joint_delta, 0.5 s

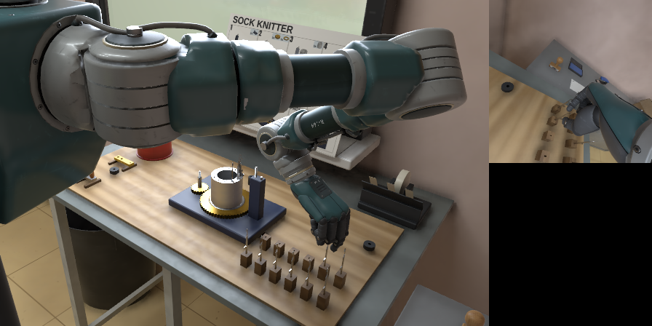R joints 92 48 -129 109 -109 96 -6, 404 -312 101, -3 -9 -100, -30 -95 10, 5, tips 15 33 124, 16 61 126, 7 44 74, -10 40 65, -22 39 60. Torso joints 813. Base. Camera -275 -455 636, 79 38 -48, 45 -89 4

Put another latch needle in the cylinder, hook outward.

R502501500500500500497495t500507500i501490500m500500500r500500500l500500500 B500500500
